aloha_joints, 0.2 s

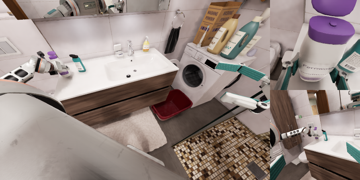R joints 29 36 -3 129 -90 80 -51, 413 -115 1185, 4 100 -7, 100 -4 -1, 144. L joints -44 62 48 105 -162 65 31, 442 827 924, 56 54 -63, 69 -72 0, 67. Torso joints 281. Head 24 49. Camera 122 32 1364, 60 27 -75, 41 -91 0
[-0.771, 1.085, 0.841, 1.838, -2.829, 1.126, 0.545, 0.46, 0.513, 0.628, -0.059, 2.260, -1.566, 1.405, -0.885, 1.00, 0.281, 0.420, 0.848]

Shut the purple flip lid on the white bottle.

[-0.845, 1.026, 0.893, 2.007, -2.800, 1.123, 0.490, 0.40, 0.514, 0.629, -0.058, 2.261, -1.566, 1.405, -0.884, 1.00, 0.280, 0.420, 0.848]
